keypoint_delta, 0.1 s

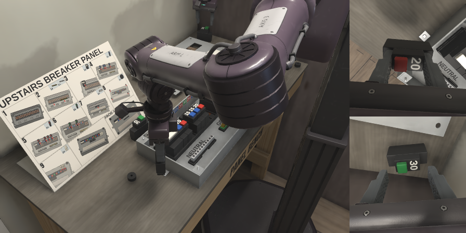R 144 646 1481, 6 98 18, -94 -1 35, 59. L -44 600 564, 0 100 0, -4 0 100, 43. Base. Camera 1572, -1 65 76, 100 1 0

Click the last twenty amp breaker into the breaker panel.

R500500500 L524487546492499491507499512 B500500500
